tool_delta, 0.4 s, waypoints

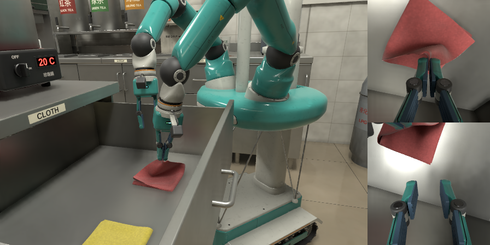R -115 246 723, 3 98 -21, -100 1 -6, 30. L -68 306 627, -19 98 10, -96 -16 -24, 2. Camera 990, -1 32 95, 100 3 0

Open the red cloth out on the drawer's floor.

R520497571501519492500 L525487497487490558498
